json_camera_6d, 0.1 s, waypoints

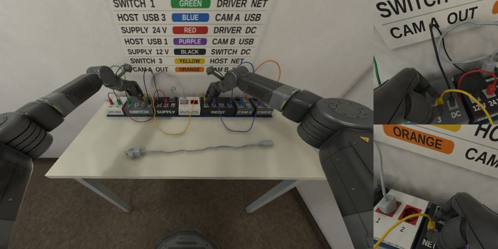R 107 -137 682, -40 64 66, 6 -70 71, 3, tips 15 33 124, 17 57 126, 7 45 63, -10 43 56, -22 42 51. L -240 -142 676, 43 63 65, 8 69 -72, 2, tips 15 -35 125, 16 -59 126, 7 -45 63, -10 -43 56, -22 -42 51. Base. Head 0 35. Camera 466, 0 -71 -70
{"right": {"position": [0.107, -0.137, 0.682], "rotation": [-0.914, -0.325, -0.243, 0.059, -0.699, 0.712], "gripper": 0.003, "thumb": [0.015, 0.033, 0.124], "index": [0.017, 0.057, 0.126], "middle": [0.007, 0.045, 0.063], "ring": [-0.010, 0.043, 0.056], "little": [-0.022, 0.042, 0.051]}, "left": {"position": [-0.240, -0.142, 0.676], "rotation": [0.900, -0.360, -0.248, 0.076, 0.688, -0.722], "gripper": 0.002, "thumb": [0.015, -0.035, 0.125], "index": [0.016, -0.059, 0.126], "middle": [0.007, -0.045, 0.063], "ring": [-0.010, -0.043, 0.056], "little": [-0.022, -0.042, 0.051]}, "base": [0.000, 0.000, 0.000], "head": [0.002, 0.611]}

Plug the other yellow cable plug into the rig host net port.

{"right": {"position": [0.106, -0.134, 0.684], "rotation": [-0.912, -0.323, -0.251, 0.050, -0.698, 0.714], "gripper": 0.000, "thumb": [0.016, 0.046, 0.120], "index": [0.018, 0.044, 0.121], "middle": [0.007, 0.045, 0.064], "ring": [-0.010, 0.042, 0.058], "little": [-0.022, 0.041, 0.052]}, "left": {"position": [-0.239, -0.143, 0.675], "rotation": [0.902, -0.355, -0.246, 0.073, 0.686, -0.724], "gripper": 0.000, "thumb": [0.016, -0.049, 0.120], "index": [0.018, -0.043, 0.121], "middle": [0.007, -0.045, 0.063], "ring": [-0.011, -0.043, 0.057], "little": [-0.021, -0.042, 0.051]}, "base": [0.000, 0.000, 0.000], "head": [0.002, 0.603]}
